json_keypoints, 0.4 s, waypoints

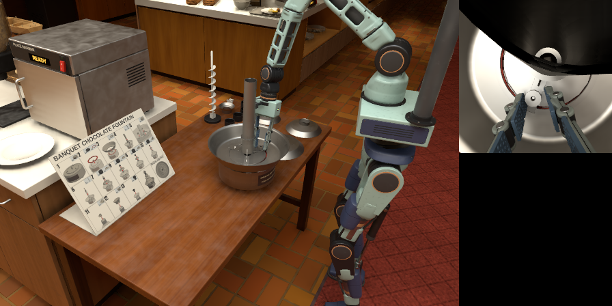R 441 57 139, 4 23 -97, 98 -18 -1, 31. Base. Camera 152 1313 923, 27 -80 -54, -95 -33 1
{"arm": {"points": [437.1, 30.2, 255.8, 416.1, 62.2, 139.2, 466.7, 52.7, 138.9]}, "base": [0.0, 0.0, 0.000]}

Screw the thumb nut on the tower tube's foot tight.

{"arm": {"points": [441.4, 30.3, 255.9, 417.2, 57.5, 138.7, 468.1, 56.1, 138.9]}, "base": [0.2, 0.1, 0.000]}
